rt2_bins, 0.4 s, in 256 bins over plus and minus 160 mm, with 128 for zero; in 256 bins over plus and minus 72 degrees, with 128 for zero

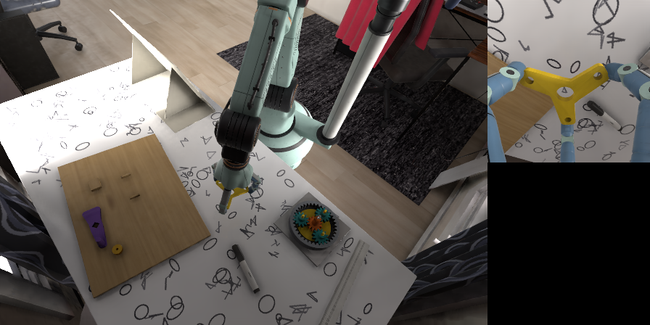R 365 76 114, 0 -1 -100, 26 96 -1, 97, tips 0 -62 147, 48 25 146, -48 25 146. Base. Camera 686 252 753, -54 -26 -80, -54 84 9

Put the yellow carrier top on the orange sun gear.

0 107 177 128 128 128 141 107 128 128 128 128 128 128 128 128 128 128 128 128
